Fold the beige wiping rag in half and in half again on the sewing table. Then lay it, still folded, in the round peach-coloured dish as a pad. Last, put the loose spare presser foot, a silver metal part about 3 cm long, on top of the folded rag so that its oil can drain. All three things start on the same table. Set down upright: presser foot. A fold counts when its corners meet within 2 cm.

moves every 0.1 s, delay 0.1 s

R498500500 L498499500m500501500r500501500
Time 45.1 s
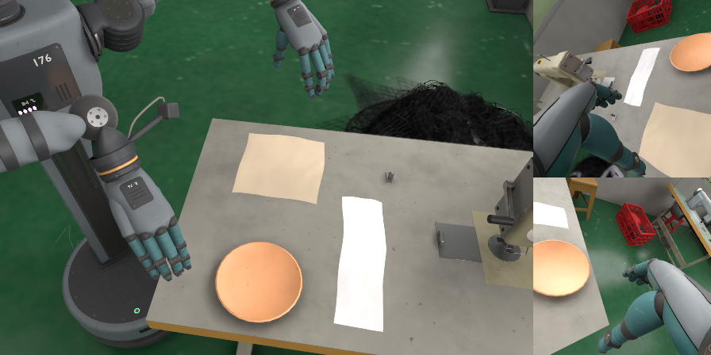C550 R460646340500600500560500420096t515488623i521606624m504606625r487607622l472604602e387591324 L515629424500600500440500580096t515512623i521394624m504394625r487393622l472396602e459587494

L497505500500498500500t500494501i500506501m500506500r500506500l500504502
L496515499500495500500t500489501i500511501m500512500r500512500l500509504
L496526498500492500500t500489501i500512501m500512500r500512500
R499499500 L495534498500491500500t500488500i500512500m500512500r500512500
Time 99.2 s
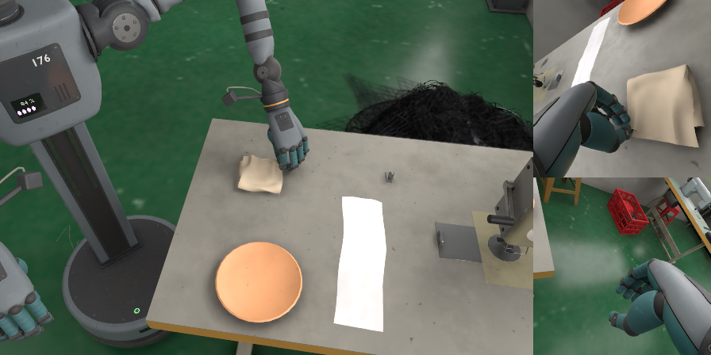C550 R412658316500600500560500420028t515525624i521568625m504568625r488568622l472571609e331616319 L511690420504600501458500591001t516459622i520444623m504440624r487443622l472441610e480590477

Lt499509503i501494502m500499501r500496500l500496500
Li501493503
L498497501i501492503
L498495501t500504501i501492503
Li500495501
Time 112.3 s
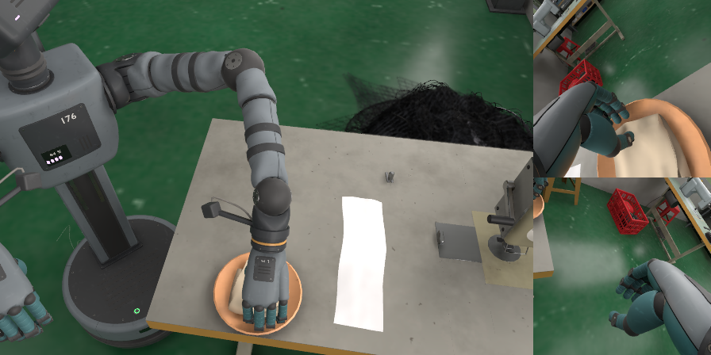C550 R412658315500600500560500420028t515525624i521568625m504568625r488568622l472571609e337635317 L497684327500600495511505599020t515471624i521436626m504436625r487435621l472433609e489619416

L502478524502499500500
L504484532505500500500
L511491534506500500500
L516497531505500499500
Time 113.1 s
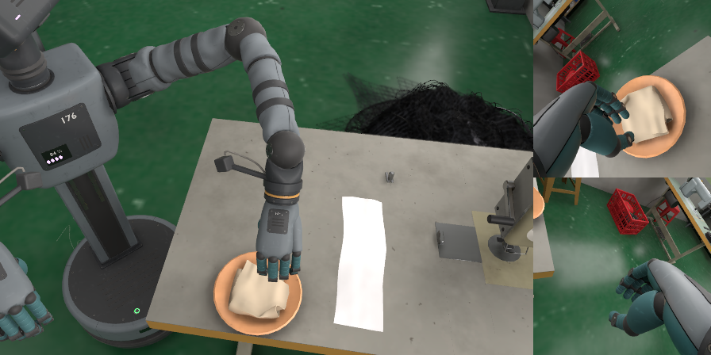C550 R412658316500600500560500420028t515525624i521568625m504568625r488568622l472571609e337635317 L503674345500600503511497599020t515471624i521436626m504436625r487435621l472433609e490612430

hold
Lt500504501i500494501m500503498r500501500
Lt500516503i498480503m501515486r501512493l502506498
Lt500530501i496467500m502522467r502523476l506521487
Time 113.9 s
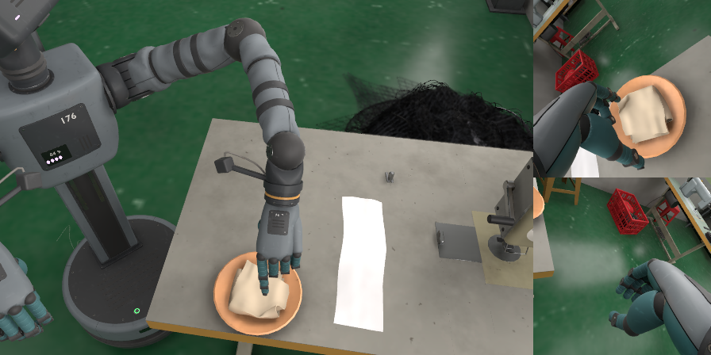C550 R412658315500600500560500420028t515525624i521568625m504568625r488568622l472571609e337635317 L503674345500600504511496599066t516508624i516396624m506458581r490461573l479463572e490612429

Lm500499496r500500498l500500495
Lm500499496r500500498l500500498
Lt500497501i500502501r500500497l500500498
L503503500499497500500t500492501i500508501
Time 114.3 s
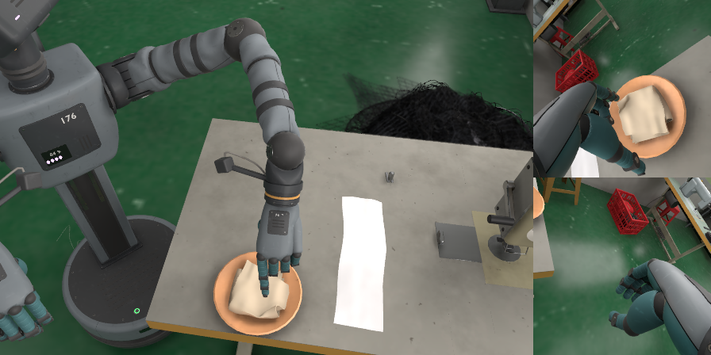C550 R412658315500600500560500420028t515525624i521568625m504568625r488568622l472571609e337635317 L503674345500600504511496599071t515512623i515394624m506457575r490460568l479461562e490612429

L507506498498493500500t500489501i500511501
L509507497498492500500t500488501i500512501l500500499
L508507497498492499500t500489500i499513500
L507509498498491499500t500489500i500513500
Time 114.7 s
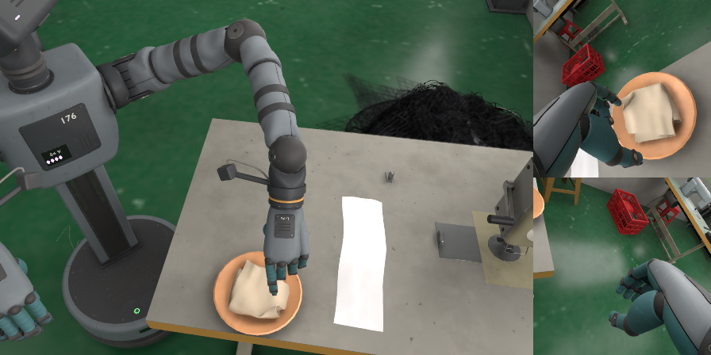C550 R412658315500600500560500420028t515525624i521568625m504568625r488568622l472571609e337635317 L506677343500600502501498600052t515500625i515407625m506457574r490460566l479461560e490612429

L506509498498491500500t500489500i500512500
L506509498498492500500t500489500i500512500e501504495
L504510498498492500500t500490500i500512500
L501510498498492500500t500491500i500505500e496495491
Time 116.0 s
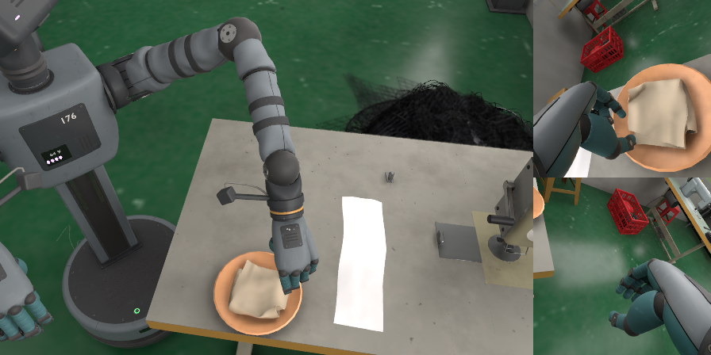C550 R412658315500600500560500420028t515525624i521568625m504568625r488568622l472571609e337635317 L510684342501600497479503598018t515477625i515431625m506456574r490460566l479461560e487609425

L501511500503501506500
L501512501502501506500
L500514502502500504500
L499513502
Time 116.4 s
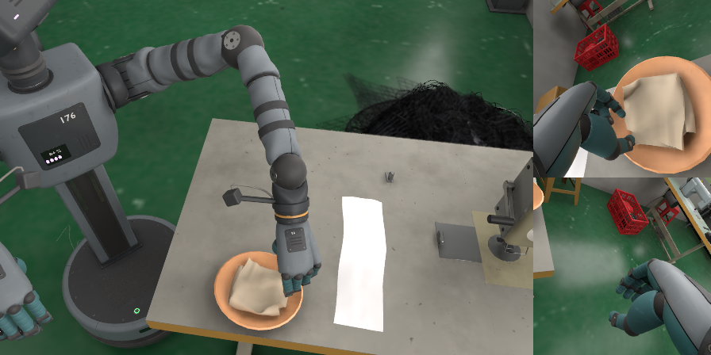C550 R412658316500600500560500420028t515525624i521568625m504568625r488568622l472571609e337635317 L510686341494600499479499598018t513476624i515431625m506456574r490460566l478461560e489613424

hold
Lt503498501
hold
L499512503t504498501
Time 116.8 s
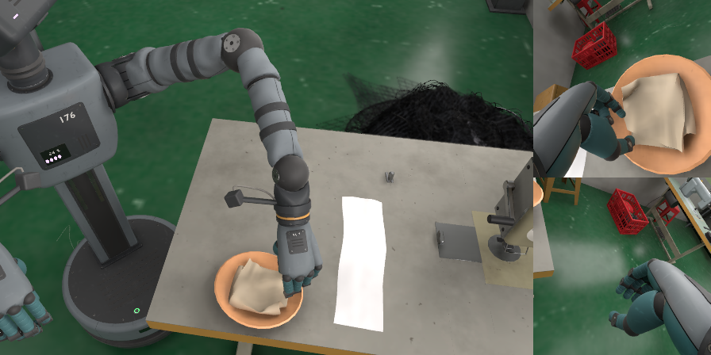C550 R412658315500600500560500420028t515525624i521568625m504568625r488568622l472571609e337635317 L510686341494600501479498598019t513477624i515431625m506456574r490460566l478461560e489614423

L499509503501501501500
L499505503t504497500
L499503502501501501500
L498501502501501501500
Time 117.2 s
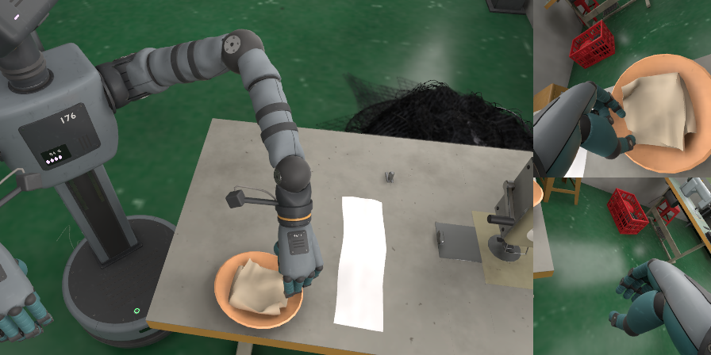C550 R412658315500600500560500420028t515525624i521568625m504568625r488568622l472571609e337635317 L510686341493600503480496598018t515476625i515431625m506456574r490460566l478461560e489614422

Lt503498500
L498501502
hold
Lt500501500
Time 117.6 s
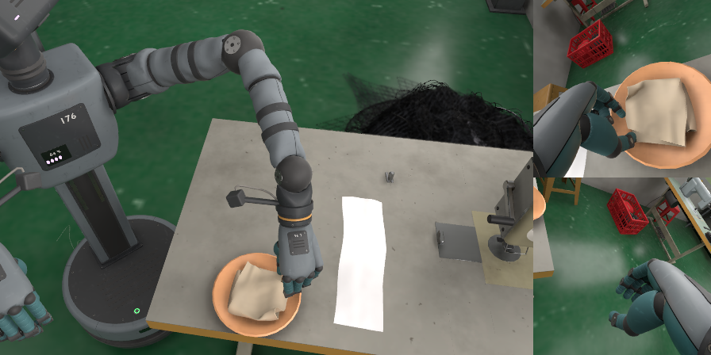C550 R412658315500600500560500420028t515525624i521568625m504568625r488568622l472571609e337635317 L510685341492600504481495598015t517473624i515431625m506456574r490460566l478461560e489614422

hold
L498504500503501504500t499502500
L497506499506501508500
L497507500505501506500t499503500
L497508501504500503500t500500501i500502500
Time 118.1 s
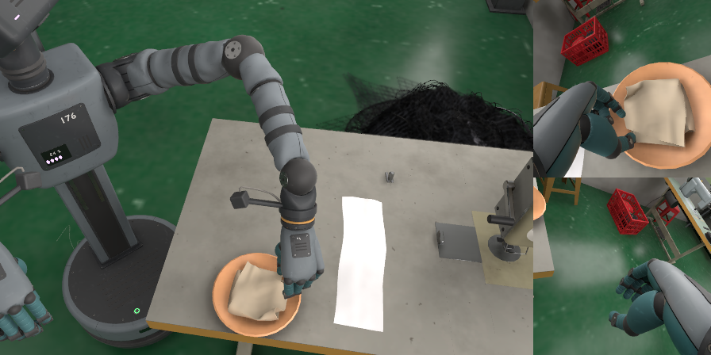C550 R412658316500600500560500420028t515525624i521568625m504568625r488568622l472571609e337635317 L510686341486599508482490598016t516474624i515431625m506456574r490460566l478461560e489616419

L498507503503499501500t500498500
L499506504502498500500t501492499i501506499m500500498r500500498l501499498
L499505504501497500500t501488498i501510498m500500497r500500497
L499505504501496501500t501492499i501506499m500500497l501499497
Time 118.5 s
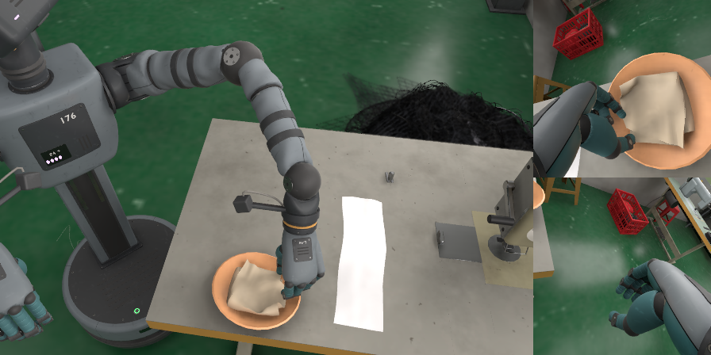C550 R412658316500600500560500420028t515525624i521568625m504568625r488568622l472571609e337635317 L509686341484598512481485597015t515474624i515433625m506457574r490460566l479461559e489616417

L499505504501495501500t501490498i500506499m500500497r500500497l501500497
L499505504502495500500t501495499i500501500m500500497r500500497
L499505505502495500500t501492498i500504499m500500497r500500497l500500498
L500505504502495501500i501504499m500500497r500500497l500500498
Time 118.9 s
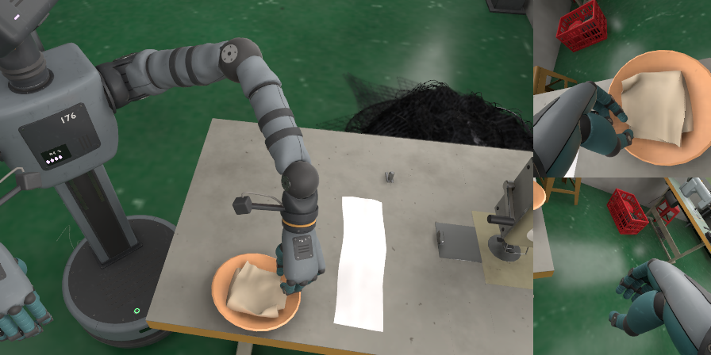C550 R412658315500600500560500420028t515525624i521568625m504568625r488568622l472571609e337635317 L509687342482598513474483595004t515467623i516441624m506457570r490460562l479460556e488615417

L500504503502496501500t501493499m500500497l500500498
L499504502i500503499m500500497r500499497l500499498
L499504502500500500500m500500497l500499498
Lt500496499i500502500l500499498
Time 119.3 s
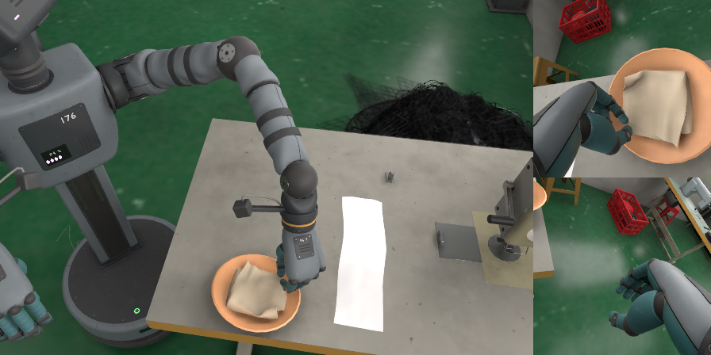C550 R412658315500600500560500420028t515525624i521568625m504568625r488568622l472571609e337635317 L510687343480597514469480593000t516462622i517445623m506456566r491460559l479460553e488614417

Lt500496499i500502500m500499498r499499498
L499502502l500499499
L498498502500501499500
L497493501497505497500t499500501i499499501m500500502r500500502l500500501
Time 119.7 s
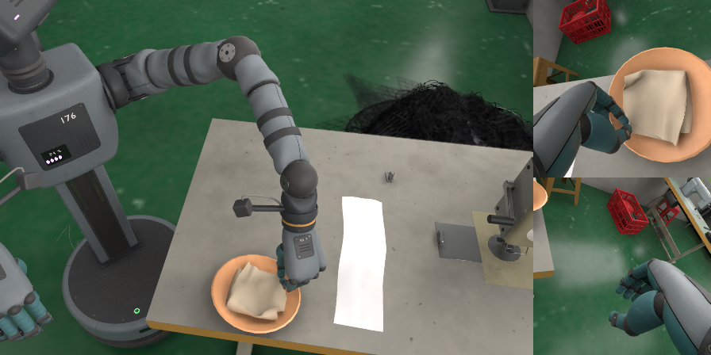C550 R412658315500600500560500420028t515525624i521568625m504568625r488568622l472571609e337635317 L510687343480597514469480593000t516460622i517446623m506456563r490458556l478459551e488614417

L498489502495509495500t499507502i499493502m500500504r500501506l501501503
L498491503495509495500t499517503i499485503m500501509l501503506
L499495503496507497500t499522502i499480502l501502507
L500498502497507498500t499523501i499479501r500500502
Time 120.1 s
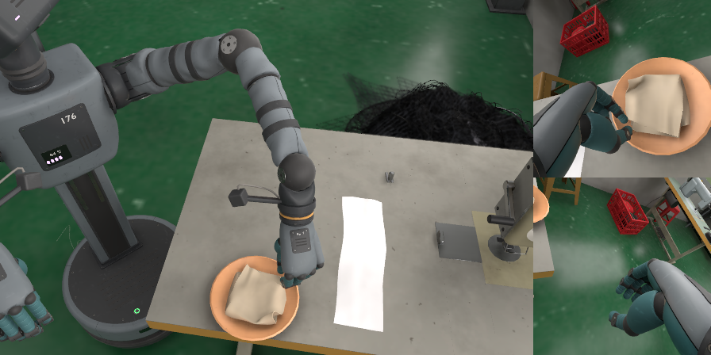C550 R412658316500600500560500420028t515525624i521568625m504568625r488568622l472571609e337635317 L509683343487599510478487597002t516465623i516440625m506456567r490459561l479460554e488612421

L500499503498507498500t500520500i499480500m500500502r500500502l500500503
L499498503498506498500t500516500i500485500m500500502r500500502
L499498503497506498500m500500502r500500502
L500498503497507497500r500500502
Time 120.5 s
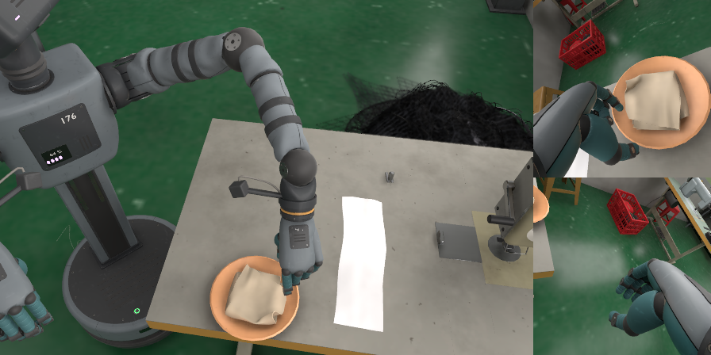C550 R412658315500600500560500420028t515525624i521568625m504568625r488568622l472571609e337635317 L510683344491599508488491599041t515491625i515414626m506457573r490459564l479461559e489613423

L500499504498507498500
L499499503498506498500
L500499503497506498500
L500500503497507498500
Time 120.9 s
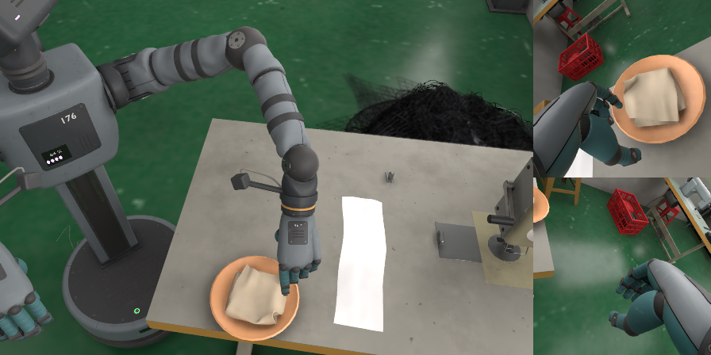C550 R412658315500600500560500420028t515525624i521568625m504568625r488568622l472571609e337635317 L510682345496600505497495600047t515496625i515411626m506457574r490459566l479461560e490615426

L499501503498507498500
L499502502498506498500
L499502502497506498500
hold
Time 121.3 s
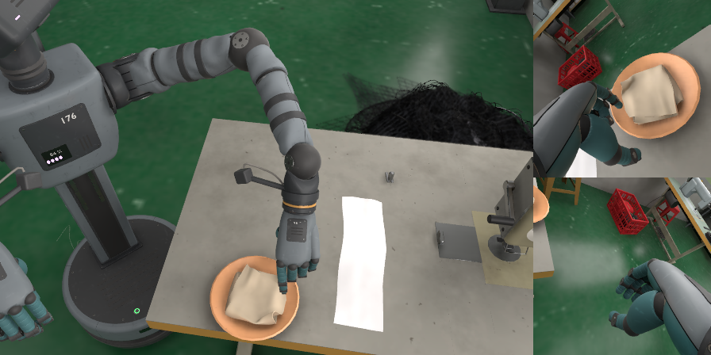C550 R412658315500600500560500420028t515525624i521568625m504568625r488568622l472571609e337635317 L510683346499600501508499600047t515496625i515411626m506457574r490459566l479461560e492617428

L499500501
hold
hold
L498505502
L498511504
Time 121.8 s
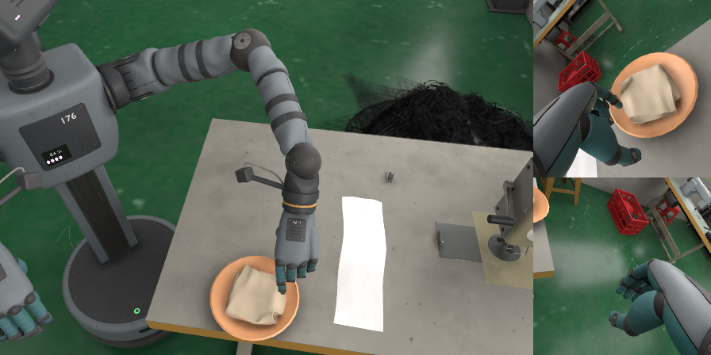C550 R412658315500600500560500420028t515525624i521568625m504568625r488568622l472571609e337635317 L510683346500600499511501599047t515496625i515411626m506457574r490459566l479461560e492618429

L498512504e503509500
L498508502
L499503501
L499501502
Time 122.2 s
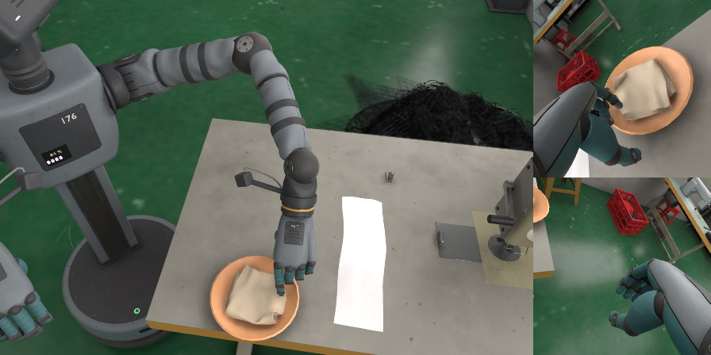C550 R412658315500600500560500420028t515525624i521568625m504568625r488568622l472571609e337635317 L510688347500600499511501599047t515496625i515411626m506457574r490459566l479461560e493620430

L499500504
L499499506
L499499507e499496501
L499499507
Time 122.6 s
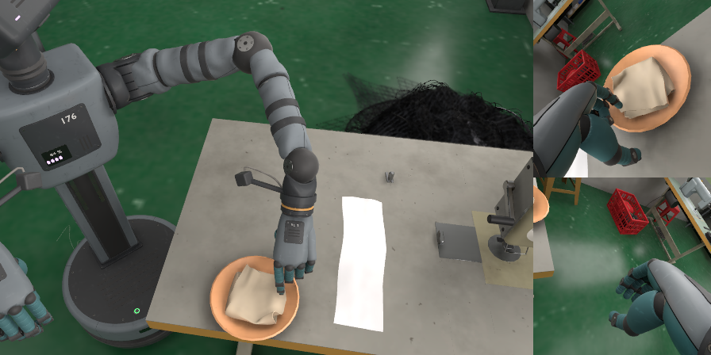C550 R412658315500600500560500420028t515525624i521568625m504568625r488568622l472571609e337635317 L510688348500600499510501599047t515496625i515411626m506457574r490459566l479461560e493620431

L499498506
L499499505
L499499503
hold
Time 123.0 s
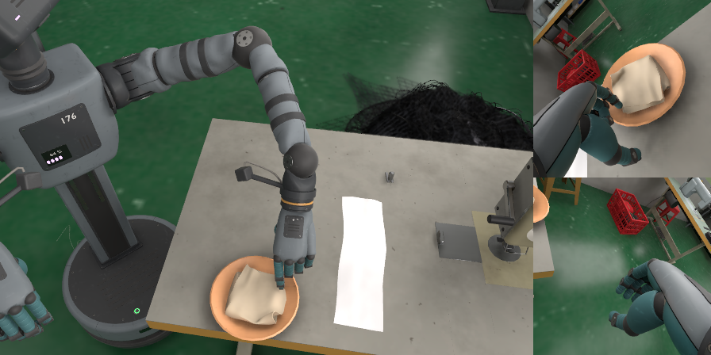C550 R412658316500600500560500420028t515525624i521568625m504568625r488568622l472571609e337635317 L510688350500600499511501599047t515496625i515411626m506457574r490459566l479461560e493618433

hold
L499499497
L499498494
L499499494
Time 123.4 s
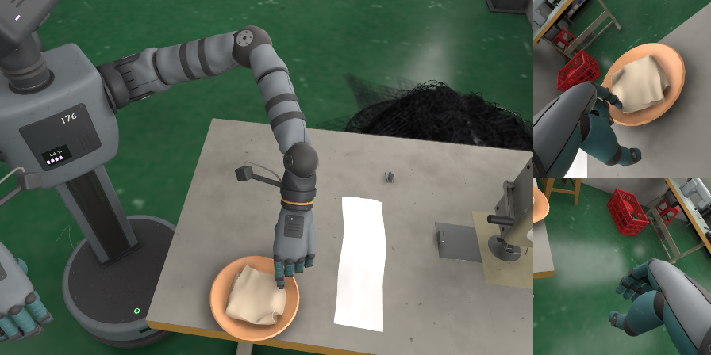C550 R412658316500600500560500420028t515525624i521568625m504568625r488568622l472571609e337635317 L510688350500600499511501599047t515496625i515411626m506457574r490459566l479461560e493618433

L499501496
L499503499
L499504501
hold
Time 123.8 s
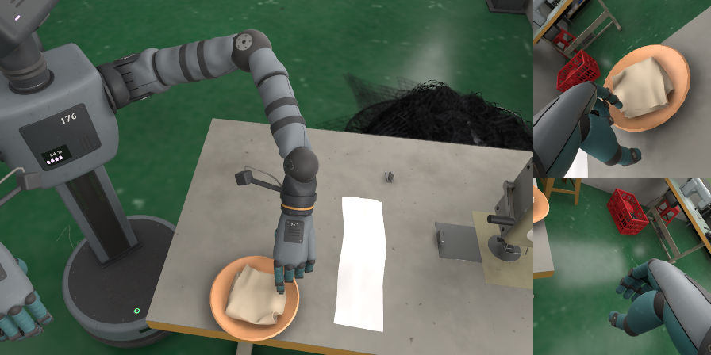C550 R412658315500600500560500420028t515525624i521568625m504568625r488568622l472571609e337635317 L510688348500600499511501599047t515496625i515411626m506457574r490459566l479461560e493619430

hold
hold
L499501501
hold
L499501502i499500499
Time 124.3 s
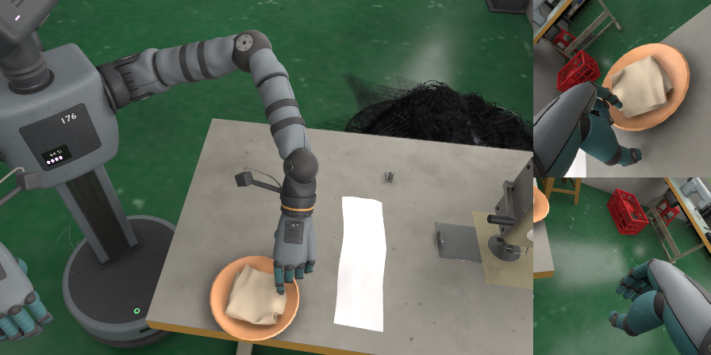C550 R412658315500600500560500420028t515525624i521568625m504568625r488568622l472571609e337635317 L510689348500600499511501599047t515496625i515411626m506457574r490459566l479461560e493619431

L498501504
L498500506
L498500506
L498500506
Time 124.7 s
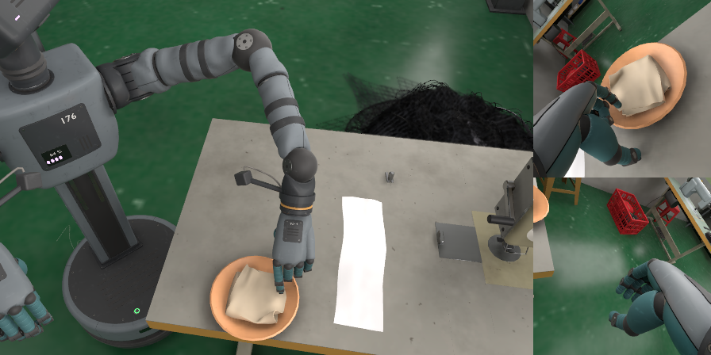C550 R412658315500600500560500420028t515525624i521568625m504568625r488568622l472571609e337635317 L509689349500600499511501599048t515496625i514410625m506457574r490459566l479461560e493619432

L498499506i501501501
hold
hold
hold
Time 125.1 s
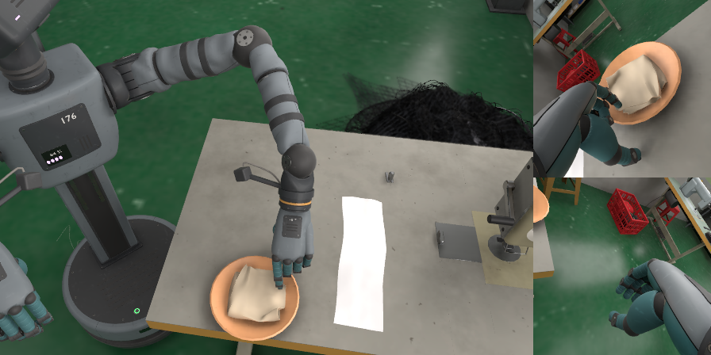C550 R412658316500600500560500420028t515525624i521568625m504568625r488568622l472571609e337635317 L509689351500600499510501599048t515496625i515410625m506457574r490459566l479461560e493619434

Li500501500
hold
L499498501i500501500
L499494501
L500487501
L503480500
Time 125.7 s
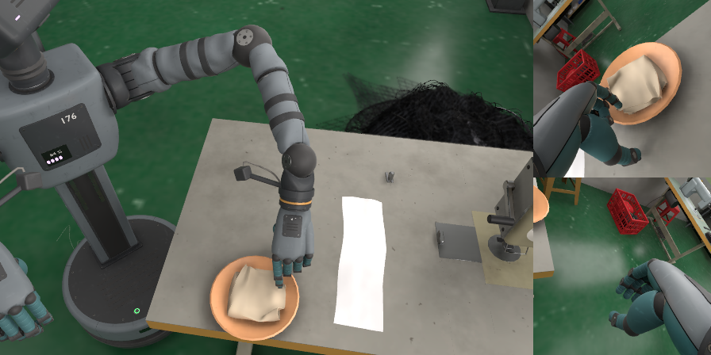C550 R412658315500600500560500420028t515525624i521568625m504568625r488568622l472571609e337635317 L509688351500600499511501599047t515496625i515411625m506457574r490459566l479461560e493618434

L510475498
L515475496
L511484497
hold
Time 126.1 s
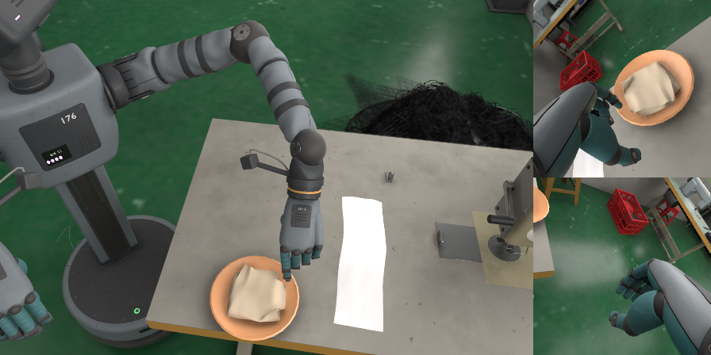C550 R412658316500600500560500420028t515525624i521568625m504568625r488568622l472571609e337635317 L513679350500600499510501599047t515496625i515411626m506457574r490459566l479461560e492616433

L499499501
hold
Lt500498500i500502500
L498501497500499499500t500493500i500508500
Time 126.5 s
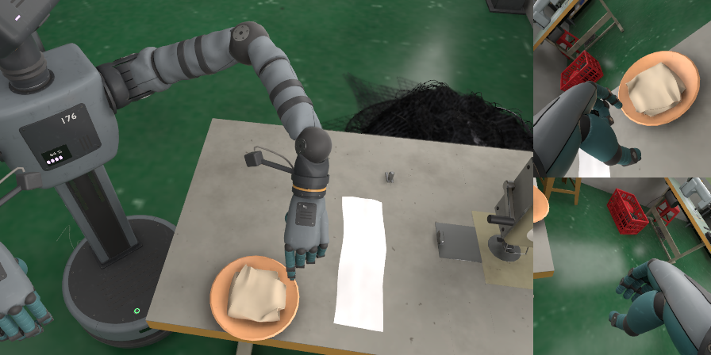C550 R412658316500600500560500420028t515525624i521568625m504568625r488568622l472571609e337635317 L514677350500600499511501599047t515496625i515411626m506457574r490459566l479461560e492615432

L496502493500497499500t500489500i500511500
L494502491500496499500t500489500i500511500
L495502491500495499500t500490500i500512500
L495502492500495499500t500491500i500512500
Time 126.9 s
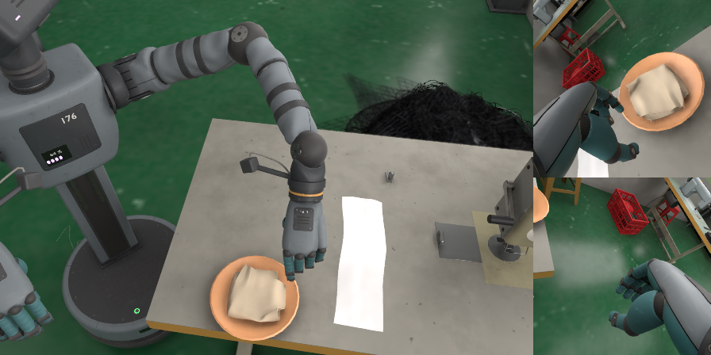C550 R412658315500600500560500420028t515525624i521568625m504568625r488568622l472571609e337635317 L513678347501600500507500600033t515487625i515422626m506457574r490459566l479461560e491614430

L495502492500496499500t500491500i500506500
L495502492500496499500t500491500i500506500
L495503492500496499500t501497499i501506499m500500499
L495503492500496498500t500499500i500503500m500499500
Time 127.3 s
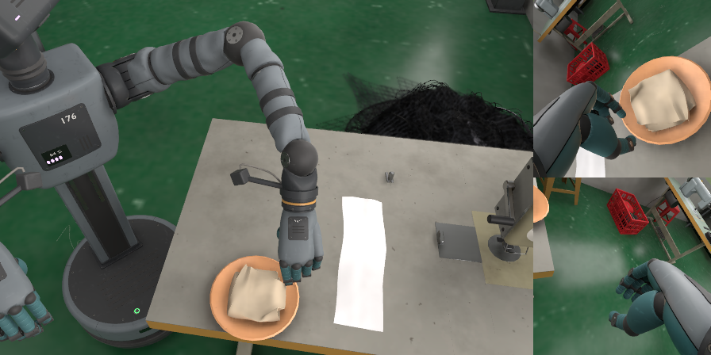C550 R412658315500600500560500420028t515525624i521568625m504568625r488568622l472571609e337635317 L512679343502600500500500600017t515476625i515431626m506457574r490459566l479461560e489612426

L494502492500496498500t500499500i500502500m500500501
L494502491500496499500t500494499i500504499m500500499r500500499l500500499
L495502492500496499500t500498500i499500500m500500501r500500501l501500500e497500488
L496503492500496499500t500499500l501500500e499503490
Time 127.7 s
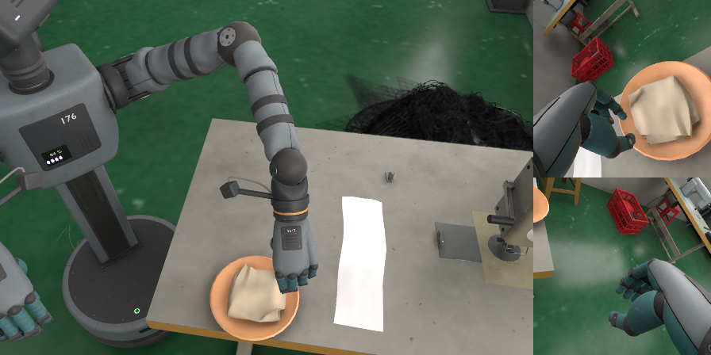C550 R412658315500600500560500420028t515525624i521568625m504568625r488568622l472571609e337635317 L510681339504600501494500600012t515473624i515436625m506456574r490459566l479461560e487610422

L495504492501496499500m500500501r500500501e499504490
L497511495i500499500e501508491
L498517499501499500500e503511493
L499516501e503510494
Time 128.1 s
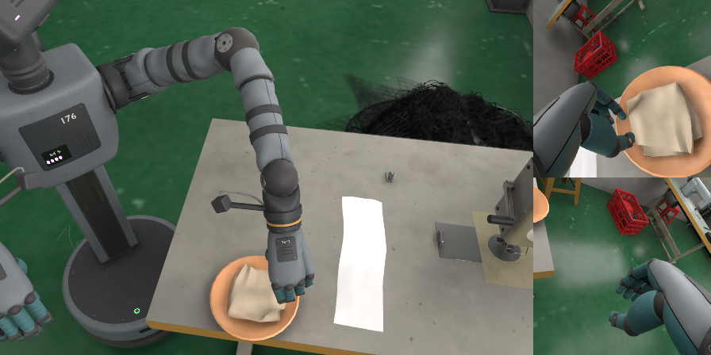C550 R412658315500600500560500420028t515525624i521568625m504568625r488568622l472571609e337635317 L508684336505600502489499599012t515472624i515435626m506456575r490460566l479461560e487611418

L500511501e502508496
L499506501
L499501501
Li500499500
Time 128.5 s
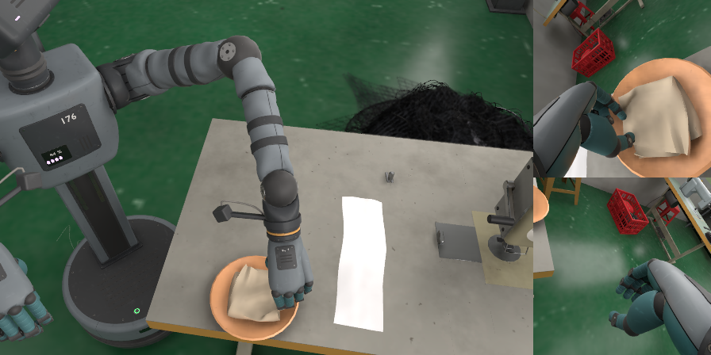C550 R412658315500600500560500420028t515525624i521568625m504568625r488568622l472571609e337635317 L508689336505600503488498599012t515473624i515435625m506456575r490460566l479461560e488614417

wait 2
L500502501501500501500
L500502501502500502500t500497500i500502500
L499502501502500502500t500495500i500504500
hold
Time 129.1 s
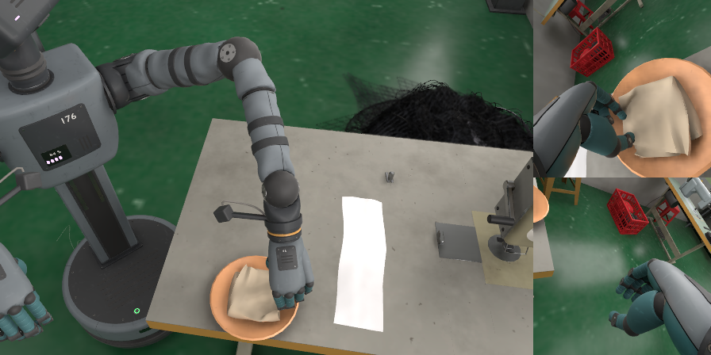C550 R412658315500600500560500420028t515525624i521568625m504568625r488568622l472571609e337635317 L508689336504600504488497599011t515472624i515435625m506456575r490460566l479461560e488614417

Lt500495500i500504500
Lt500495500i500505500
hold
Lt501495500i501505500
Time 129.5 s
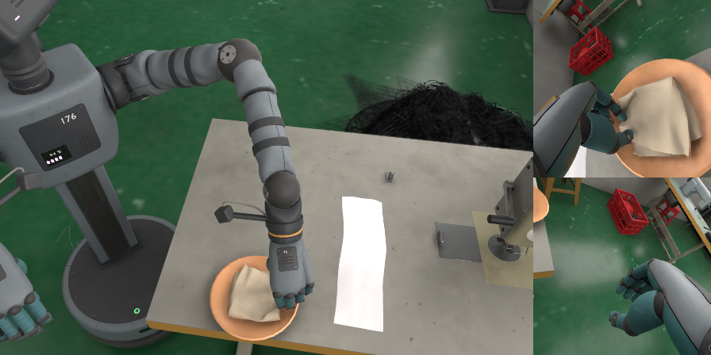C550 R412658315500600500560500420028t515525624i521568625m504568625r488568622l472571609e337635317 L508689335503600504488496599004t514467625i515439626m506456575r490460566l479461560e488615416

Lt501495500i501505500
Li501505500
Lt500495500i500505500
Lt500494500i500505500
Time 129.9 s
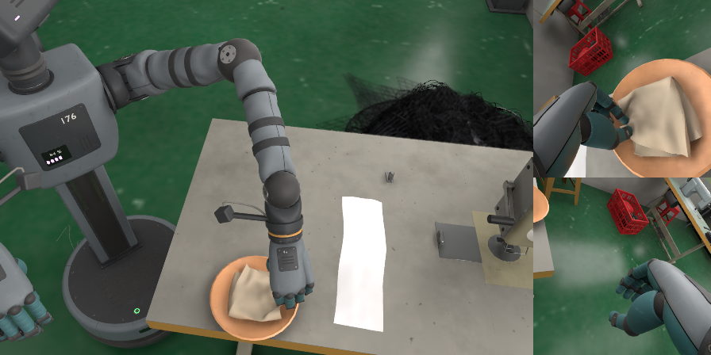C550 R412658315500600500560500420028t515525624i521568625m504568625r488568622l472571609e337635317 L508689335503600504488496599000t515462625i516444626m506456575r490460566l479461560e488615416

Lt500493500i501506499
Lt500492499i501507498
Lt501494498
Lt501489496i502512496m500500498r500500498l500500499
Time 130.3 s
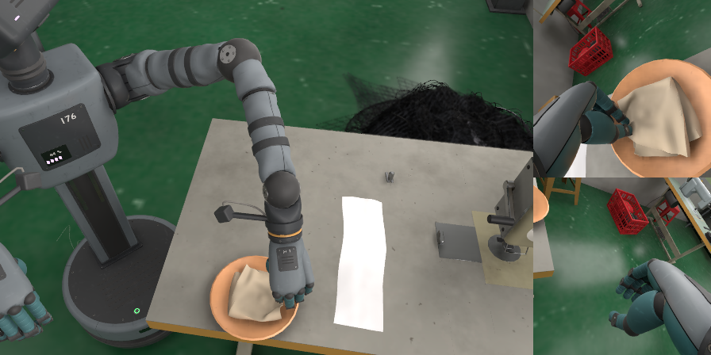C550 R412658315500600500560500420028t515525624i521568625m504568625r488568622l472571609e337635317 L508689335503600504488496599000t514461626i516445626m506456575r490460566l479461560e488615416

Lt502483495i503518494m500500497r500500497l500500497
Lt502482494m500500497
L499499503498502501500m500500497r500500497l501500497
L499494503495504501500m500500497r500500497l501500497
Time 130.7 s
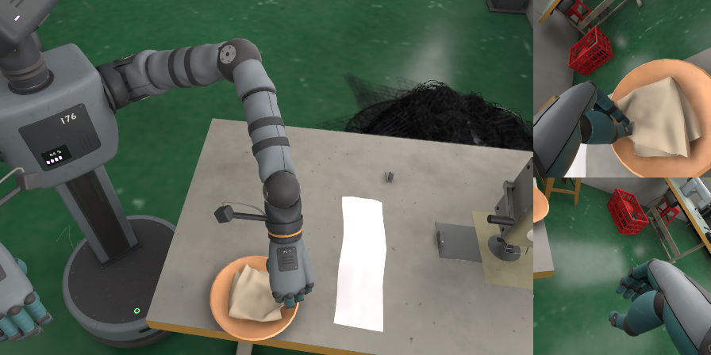C550 R412658315500600500560500420028t515525624i521568625m504568625r488568622l472571609e337635317 L508689335503600505488496599000t514460626i516446626m506456572r490460564l479461557e488615416

L498488504496506502500m500500497
L496485504498508502500m500500497r500500497l500500498
L497491503m500500497l500500498
Lm500500497r500499497l500500498
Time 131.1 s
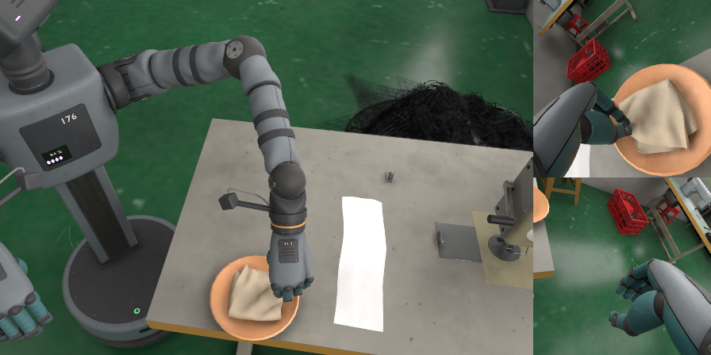C550 R412658316500600500560500420028t515525624i521568625m504568625r488568622l472571609e337635317 L507685337501600500497500600000t514461626i516446626m506456568r490460561l479461554e490616421

L499499501m500500497l500499498
Lm500500497r500499498
L498499502500501500500r500499498
L491498506500505500500m500499498l500499499
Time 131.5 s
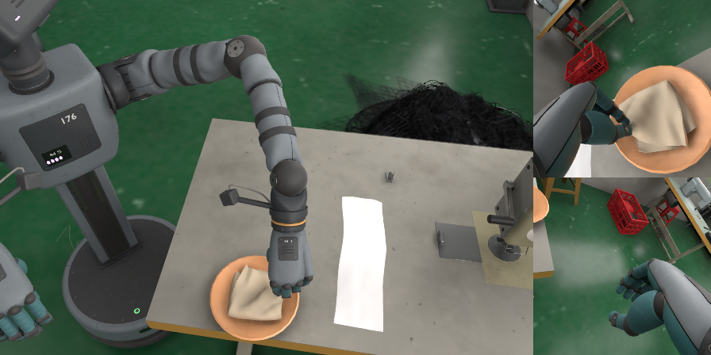C550 R412658315500600500560500420028t515525624i521568625m504568625r488568622l472571609e337635317 L507684337500600500498500600000t514461626i516446626m506456565r490459558l479460552e490616422

L483496510500509500500r499499499
L476496512500510500500r499499499l500499499e503500512
L471497511500509500500
L470499509500506500500r500499499l500499500
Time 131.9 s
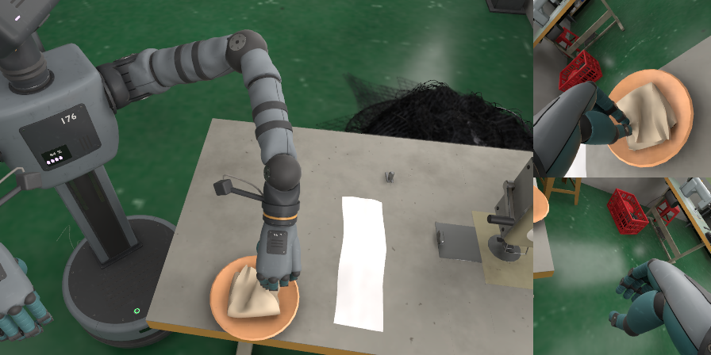C550 R412658315500600500560500420028t515525624i521568625m504568625r488568622l472571609e337635317 L501683340500600500510500600000t514461626i516446626m506455563r490458556l478459551e491616426

L472500507
L483500504
L494500502
hold
